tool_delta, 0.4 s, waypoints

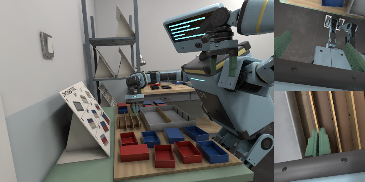R -19 293 918, 5 91 -42, -99 0 -13, 2. L 340 48 645, 0 100 0, -9 0 100, 110. Base. Camera 344, -1 16 99, 100 5 0

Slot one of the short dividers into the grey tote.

R526499449499500503498 B500500500
